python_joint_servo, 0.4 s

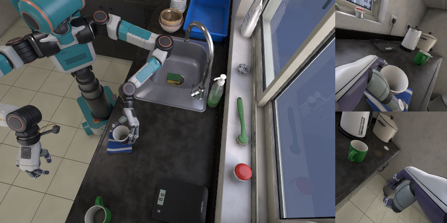R joints 121 53 -105 102 67 -88 87, 609 -289 962, 0 0 -100, 79 -62 0, 28, tips 15 26 122, 24 69 123, 6 70 123, -8 31 78, -18 32 71. L joints 84 46 -89 117 23 -48 135, 602 15 867, 26 -77 -58, -94 -35 3, 93, tips 15 8 122, 22 -102 120, 4 -103 123, -13 -104 119, -29 -100 99. Torso joints 267. Camera 1000 -19 1721, -40 29 -87, 54 84 3
right.servo_j([2.119, 0.917, -1.824, 1.787, 1.166, -1.544, 1.510])
right.gripper.move(0.028)
right.move_thumb(0.015, 0.026, 0.122)
right.move_index(0.024, 0.069, 0.123)
right.move_middle(0.006, 0.070, 0.123)
right.move_ring(-0.008, 0.031, 0.078)
right.move_little(-0.018, 0.032, 0.071)
left.servo_j([1.471, 0.810, -1.550, 2.037, 0.401, -0.830, 2.361])
left.gripper.move(0.093)
left.move_thumb(0.015, 0.008, 0.122)
left.move_index(0.022, -0.102, 0.120)
left.move_middle(0.004, -0.103, 0.123)
left.move_ring(-0.013, -0.104, 0.119)
left.move_little(-0.029, -0.100, 0.099)
torso.move(0.267)

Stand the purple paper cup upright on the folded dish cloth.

right.move_thumb(0.015, 0.025, 0.122)
right.move_ring(-0.008, 0.031, 0.077)
right.move_little(-0.018, 0.033, 0.071)
left.servo_j([1.481, 0.840, -1.545, 2.059, 0.423, -0.825, 2.347])
left.move_thumb(0.015, 0.009, 0.122)
left.move_little(-0.028, -0.100, 0.099)
